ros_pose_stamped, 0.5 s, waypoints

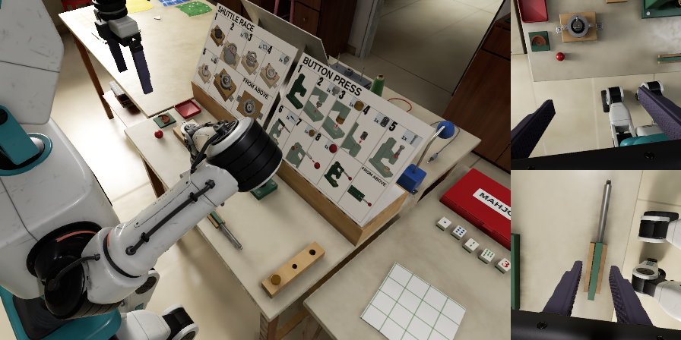R 377 -80 70, 0 0 -100, -100 8 0, 42. L 379 225 343, 0 0 -100, 0 -100 0, 128. Base. Camera 107 -556 833, 44 49 -75, 74 -67 0
right_pose: {position: {x: 0.3766, y: -0.0804, z: 0.0698}, orientation: {x: -0.680, y: 0.733, z: -0.001, w: 0.000}}
right_gripper: {position: 0.0417}
left_pose: {position: {x: 0.3787, y: 0.2249, z: 0.3432}, orientation: {x: 1.000, y: 0.001, z: 0.000, w: 0.000}}
left_gripper: {position: 0.1280}
base: {forward: 0.0000, left: 0.0000, turn_left: 0.000}

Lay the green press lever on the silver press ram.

right_pose: {position: {x: 0.3757, y: -0.0810, z: 0.0268}, orientation: {x: -0.683, y: 0.730, z: -0.001, w: -0.001}}
left_pose: {position: {x: 0.3786, y: 0.2250, z: 0.3432}, orientation: {x: 1.000, y: 0.001, z: 0.000, w: 0.000}}
base: {forward: 0.0001, left: 0.0000, turn_left: 0.000}
